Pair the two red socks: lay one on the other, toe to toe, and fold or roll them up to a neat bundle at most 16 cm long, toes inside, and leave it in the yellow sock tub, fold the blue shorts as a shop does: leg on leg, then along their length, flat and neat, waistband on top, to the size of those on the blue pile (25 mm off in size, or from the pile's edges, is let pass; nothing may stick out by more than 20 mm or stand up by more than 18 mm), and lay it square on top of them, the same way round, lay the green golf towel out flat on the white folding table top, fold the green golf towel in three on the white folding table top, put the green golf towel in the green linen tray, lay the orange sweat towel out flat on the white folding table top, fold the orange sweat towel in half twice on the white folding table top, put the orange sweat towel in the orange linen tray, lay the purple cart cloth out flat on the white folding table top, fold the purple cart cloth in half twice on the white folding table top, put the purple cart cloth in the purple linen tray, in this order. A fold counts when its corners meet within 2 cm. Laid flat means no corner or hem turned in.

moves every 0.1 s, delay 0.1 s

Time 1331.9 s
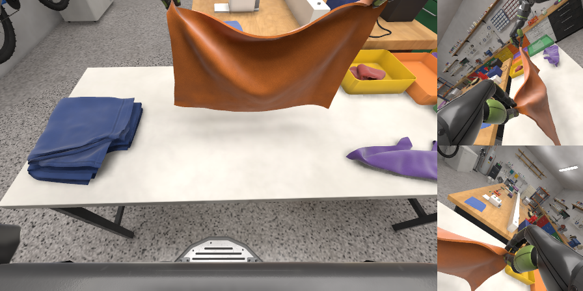C555 R580531362500597524500476597002t517541623i521559626m504557625r487552621l472554609e623516268 L479531363523597509410524464000t518463626i522447626m505450625r487453622l472451609e408535306 E500555

hold
R499498494e501497497 L497498494500501501500
R499497488 L496497489500502501500
R499496482499500500500 L495496484500503501500
R498497478 L494497480499504502500
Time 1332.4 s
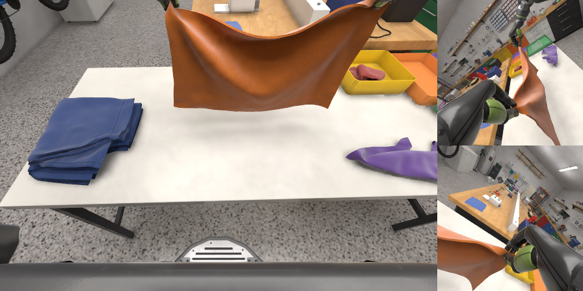C555 R580531360500597524500476597002t517541623i521559626m504557625r487552621l472554609e624516267 L478531361522597509409524466000t518463626i522447626m505450625r487453622l472451609e407535305 E500555

R498497476498500500500 L493497477499505502500
R499498475497501499500 L493497476499504502500
R498498474497500499500 L493498475499503503500
R498498474497500500500 L494498475499503502500e489498492
R499498474497500500500 L494499475499502502500
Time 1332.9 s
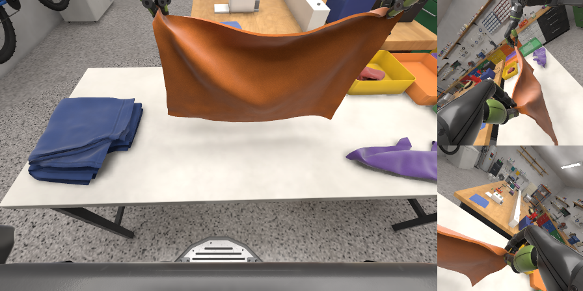C555 R580530347501598521501479598002t517541623i521559626m504557625r487552621l472554609e627519261 L475530349518598506406519472000t518463626i522447626m505450625r487453622l472451609e402535302 E500555

R499499474497500500500 L495499475499501502500
R499501475496500500500 L496500475499501502500
R499502475496500500500e504503490 L496502475499500502500
R499503475496500500500e504504489 L496504475499500502500
R499505475496500500500 L496504475500500502500
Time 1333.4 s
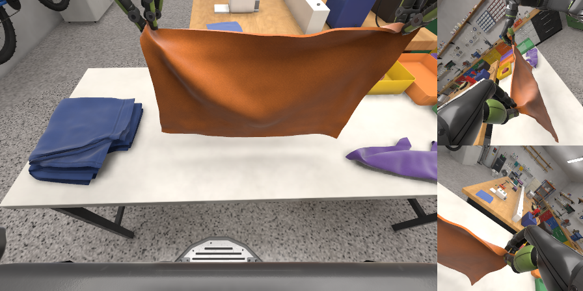C555 R580531334501599515501485599002t517541623i521559626m504557625r487552621l472554609e630521256 L473531336515599504405515473000t519463626i522447626m505450625r487453622l472451609e396536297 E500555

R499506475495500500500 L497506474499500502500
R499506476495500500500 L497506475499500502500
R500506479496500500500 L498507478499501502500
R499505482496500500500 L499506481
R499504487497500500500 L499505486500500501500e493499493
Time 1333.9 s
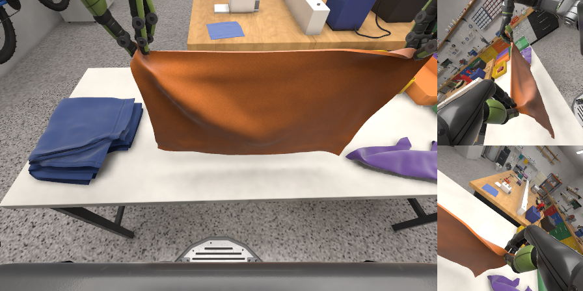C555 R580535321500600507501493600002t517541623i521558626m504557625r487552621l472554609e632525252 L471534323511599503404511474000t519463626i522447626m505450625r487453622l472451609e391537293 E500555

R499503491498500500500e502505500 L498503491
R500501495 L498501495
L499500498499500500500
hold
hold
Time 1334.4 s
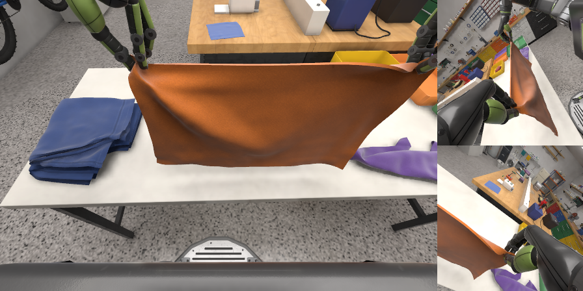C555 R580537317500600504501496600002t517541623i521558626m504556625r487552621l472554609e633528251 L471537319510599503404510473000t518463626i522447626m505450625r487453622l472451609e389538290 E500555

hold
hold
hold
hold
hold
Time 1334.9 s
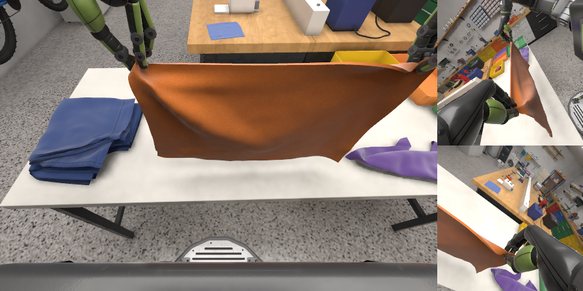C555 R580537317500600504501496600002t517541623i521558626m504556625r487552621l472554609e633528251 L471537319510599503404510473000t518463626i522447626m505450625r487453622l472451609e389538290 E500555

hold
hold
hold
hold
hold
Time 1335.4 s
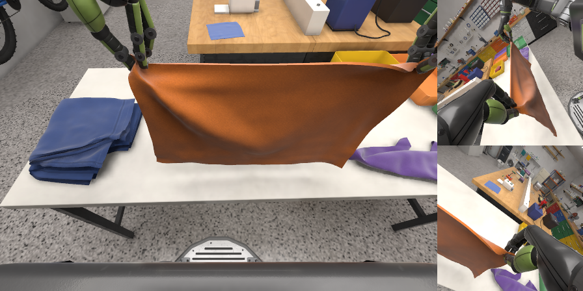C555 R580537317500600504501496600002t517541623i521558626m504556625r487552621l472554609e633528251 L471537319510599503404510473000t518463626i522447626m505450625r487453622l472451609e389538290 E500555

hold
hold
hold
hold
hold
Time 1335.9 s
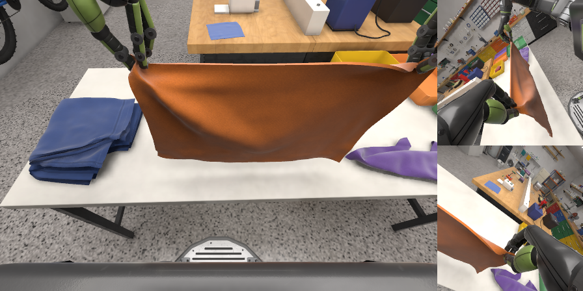C555 R580537317500600504501496600002t517541623i521558626m504556625r487552621l472554609e633528251 L471537319510599503404510473000t518463626i522447626m505450625r487453622l472451609e389538290 E500555

hold
hold
hold
hold
hold
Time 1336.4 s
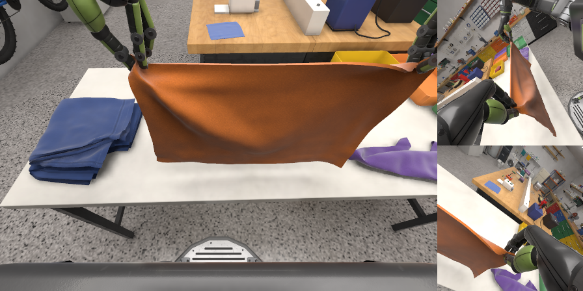C555 R580537317500600504501496600002t517541623i521558626m504556625r487552621l472554609e633528251 L471537319510599503404510473000t518463626i522447626m505450625r487453622l472451609e389538291 E500555

hold
hold
hold
hold
hold
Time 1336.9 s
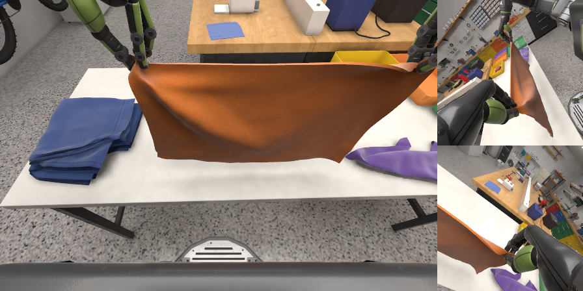C555 R580537317500600504501496600002t517541623i521558626m504556625r487552621l472554609e633528251 L471537319510599503404510473000t518463626i522447626m505450625r487453622l472451609e389538290 E500555

hold
hold
hold
hold
R499502495499500500500 L500503494
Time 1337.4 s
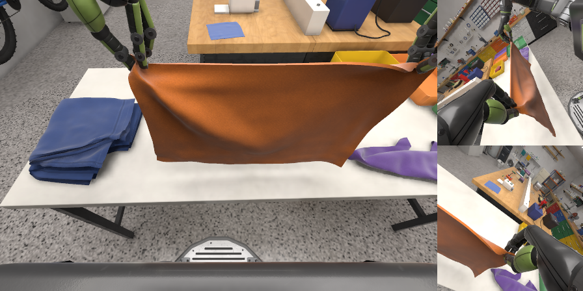C555 R580537317500600504501496600002t517541623i521558626m504556625r487552621l472554609e633528251 L471537319510599503404510473000t518463626i522447626m505450625r487453622l472451609e389538290 E500555

R498506490498499500500 L500507489500500501500
R498511488497499500500 L500511487
R498515490497500500500 L500514488500500501500
R499519496498500500500 L500519495
R499521503 L500522503499498500500
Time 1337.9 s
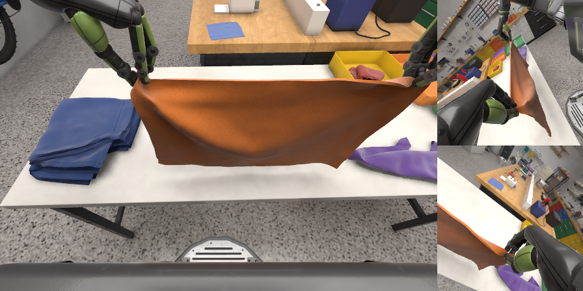C555 R579542313500600500501500600002t517540623i521558626m504556625r487552621l472554609e634531250 L471542314509600503404509473000t518463626i522447626m505450625r487453622l472451609e386540288 E500555

R499522509 L500522509
R499520512 L500520512500498500500
R500518515 L499518515500498501500
R500516518 L499516518
R500515520 L500515521
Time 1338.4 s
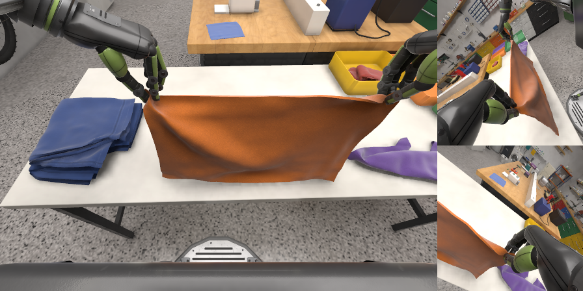C555 R579553318500600499500501600002t517540623i521558626m504556625r487552621l472554609e635535250 L471553319508600502405508470000t518463626i522447626m505450625r487453622l472451609e385545287 E500555

R500514521 L500515522500499501500e504504504
R499514521e497495508 L499514521
R499515520 L499514520
R500514520 L499515519501499500500
R499516519 L500516518500499501500
